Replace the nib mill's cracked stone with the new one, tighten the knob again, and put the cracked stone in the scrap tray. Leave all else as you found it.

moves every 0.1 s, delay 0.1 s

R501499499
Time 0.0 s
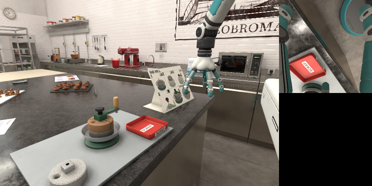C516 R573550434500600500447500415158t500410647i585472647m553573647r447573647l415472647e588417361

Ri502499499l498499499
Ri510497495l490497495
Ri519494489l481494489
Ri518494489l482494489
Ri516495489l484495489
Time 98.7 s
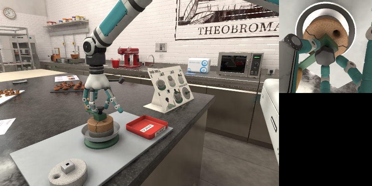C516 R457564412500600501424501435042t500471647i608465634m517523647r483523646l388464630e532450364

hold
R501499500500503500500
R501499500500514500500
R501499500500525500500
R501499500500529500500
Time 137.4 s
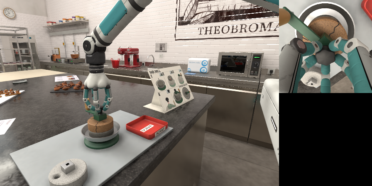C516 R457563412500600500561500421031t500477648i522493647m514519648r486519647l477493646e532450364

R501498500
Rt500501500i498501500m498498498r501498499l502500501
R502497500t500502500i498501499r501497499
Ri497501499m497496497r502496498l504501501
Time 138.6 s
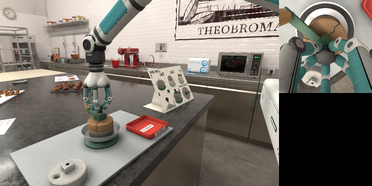C516 R456562412500600500561500421032t500476647i523493647m514519647r486519647l477493647e532450364

Rt500504499i495502498m496496499r502495499l503501497
Rt500508498i491503498m494493498r505492498l507502497
Rt500511497i491503498m494491497r507490496l509503498
Rt500513495i491502498m494489495r509489494l506502500
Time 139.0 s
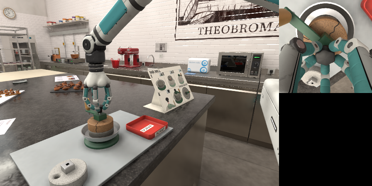C516 R456562412500600500561500421031t500477648i522493648m513519648r485519649l477493646e532450364

Rt500514493i488502496m493487493r510489493l506503500
Rt500515492i487502494m494487493r510489493l507502500
Rt500516490m494487493l509503498
hold
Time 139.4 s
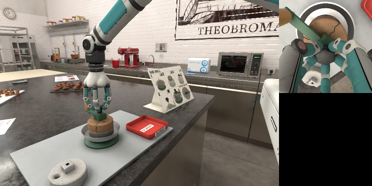C516 R456562412500600500561500421030t500479648i521493648m514519648r486520649l478494649e532450364

hold
hold
hold
R502497500
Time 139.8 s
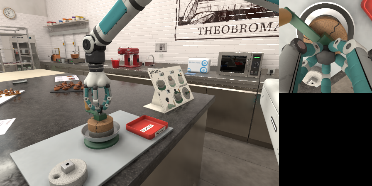C516 R456562412500600500561500421030t500479647i521493648m514519648r487520649l478494649e532450364

R502496500
R502495500
R502495500
R502494500
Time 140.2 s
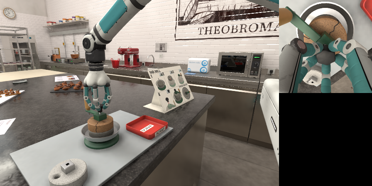C516 R457561412500600500561500421030t500479647i521493648m514519648r487520649l478494649e532449364

R501493500
R501492500
R501491500
R502490500
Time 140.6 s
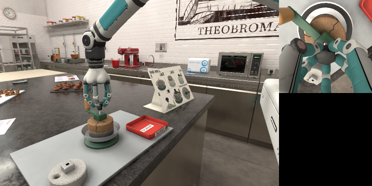C516 R457558412500600500561500421030t500479647i521493648m514519648r487520649l478494649e533448363

R502489501
R501489501
R501489500
hold
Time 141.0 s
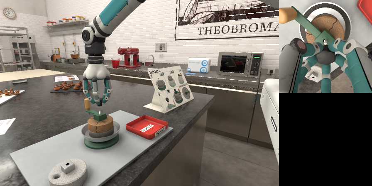C516 R456553412500600500561500421030t500479647i521493648m514519648r487520649l478494649e534446363

R502497500
hold
hold
R505499510500507501500
R508500521500513501500
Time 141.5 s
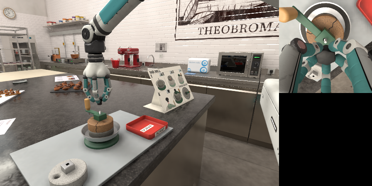C516 R457553413500600500560500420030t500479647i521493648m514519648r487520649l478494649e535446364

R509500525500515500500
R509500525500516500500
R510500524500516500500
R510500524500516500500
